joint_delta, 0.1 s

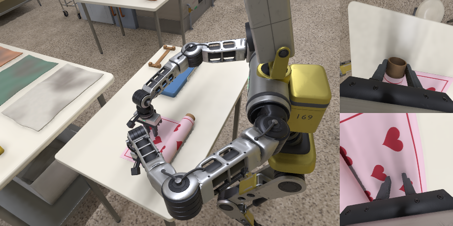R joints 88 -4 -102 57 -86 79 -14, 501 54 833, 0 -1 -100, 96 -27 0, 30. L joints 98 53 -109 104 94 -79 -56, 425 255 853, -7 2 -100, 96 -26 -7, 47. Torso joints 357. Base. Camera 137 688 1668, 27 -65 -71, -96 -25 -13

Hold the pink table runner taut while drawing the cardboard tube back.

R499504499501499499498500 L500541505552457545515493 B500500500
